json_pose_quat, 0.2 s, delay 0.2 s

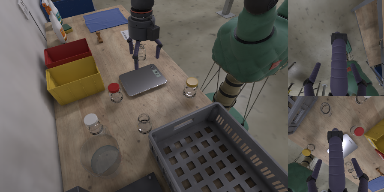R 57 -730 1154, 7 -10 -99, -20 -98 8, 102. L 555 -106 1168, 0 0 -100, 0 -100 0, 102. Camera 489 -896 1520, -59 22 -78, 42 91 -6
{"right": {"position": [0.057, -0.730, 1.154], "rotation": [0.044, 0.993, -0.101, 0.038], "gripper": 0.102}, "left": {"position": [0.555, -0.106, 1.168], "rotation": [0.001, -1.000, 0.000, 0.001], "gripper": 0.102}}

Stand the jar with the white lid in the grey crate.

{"right": {"position": [0.073, -0.843, 1.110], "rotation": [0.115, 0.962, -0.230, 0.086]}, "left": {"position": [0.555, -0.105, 1.168]}}
